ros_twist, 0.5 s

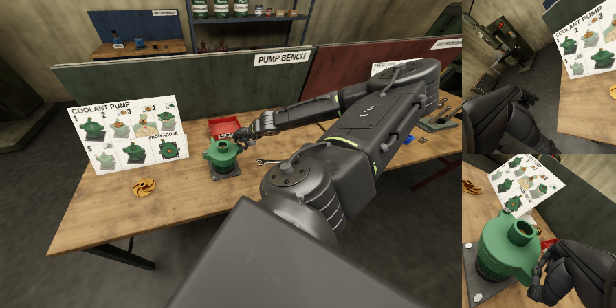R 337 -488 119, 7 2 -100, 98 -18 7, 7, tips 15 24 91, 15 53 92, 5 36 62, -9 34 56, -18 33 50. L 559 102 305, 0 0 -100, -100 0 0, 81, tips 13 10 103, 18 -89 104, 3 -90 105, -11 -90 102, -24 -88 86. Base. Head -56 48. Camera 97 -67 598, 38 -56 -74, -83 -56 0

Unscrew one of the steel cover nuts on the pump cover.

right_twist: {linear: {x: 0.000, y: 0.002, z: -0.002}, angular: {x: -0.02, y: 0.01, z: 0.26}}
right_gripper: {position: 0.000}
right_thumb: {thumb_x: 0.002, thumb_y: 0.014, thumb_z: -0.007}
right_index: {index_x: 0.006, index_y: -0.021, index_z: -0.010}
right_middle: {middle_x: 0.000, middle_y: -0.002, middle_z: -0.005}
right_ring: {ring_x: 0.000, ring_y: 0.000, ring_z: -0.006}
right_little: {little_x: 0.002, little_y: 0.000, little_z: -0.004}
left_twist: {linear: {x: 0.001, y: 0.000, z: -0.001}, angular: {x: 0.00, y: 0.00, z: 0.00}}
left_gripper: {position: 0.081}
left_thumb: {thumb_x: 0.000, thumb_y: 0.000, thumb_z: 0.000}
left_index: {index_x: 0.000, index_y: 0.000, index_z: 0.000}
left_middle: {middle_x: 0.000, middle_y: 0.000, middle_z: 0.000}
left_ring: {ring_x: 0.000, ring_y: 0.000, ring_z: 0.000}
left_little: {little_x: 0.000, little_y: 0.000, little_z: 0.000}
cmd_vel: {linear: {x: 0.000, y: 0.000}, angular: {z: 0.000}}
head: {pan: 0.00, tilt: 0.00}
